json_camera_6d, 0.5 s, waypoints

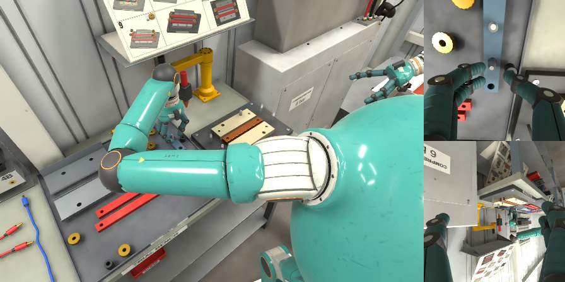R 525 -183 883, -83 36 42, -2 74 -67, 126, tips 0 -75 146, 12 74 147, -12 74 147. L -129 -20 872, 0 67 74, 78 -46 42, 24, tips 0 21 146, 12 -20 146, -12 -20 147. Base. Camera 683, 0 -67 -74
{"right": {"position": [0.525, -0.183, 0.883], "rotation": [0.555, 0.567, 0.609, -0.022, 0.742, -0.670], "gripper": 0.126, "thumb": [0.000, -0.075, 0.146], "index": [0.012, 0.074, 0.147], "middle": [-0.012, 0.074, 0.147]}, "left": {"position": [-0.129, -0.020, 0.872], "rotation": [-0.628, -0.575, 0.525, 0.778, -0.463, 0.424], "gripper": 0.024, "thumb": [0.000, 0.021, 0.146], "index": [0.012, -0.020, 0.146], "middle": [-0.012, -0.020, 0.147]}, "base": [0.000, 0.000, 0.000]}

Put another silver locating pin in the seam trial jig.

{"right": {"position": [0.525, -0.182, 0.884], "rotation": [0.555, 0.569, 0.608, -0.021, 0.740, -0.673], "gripper": 0.126, "thumb": [0.000, -0.075, 0.146], "index": [0.012, 0.074, 0.147], "middle": [-0.012, 0.074, 0.147]}, "left": {"position": [-0.138, -0.027, 0.879], "rotation": [-0.628, -0.577, 0.523, 0.779, -0.462, 0.425], "gripper": 0.024, "thumb": [0.000, 0.020, 0.146], "index": [0.012, -0.020, 0.146], "middle": [-0.012, -0.020, 0.147]}, "base": [0.000, 0.000, 0.000]}
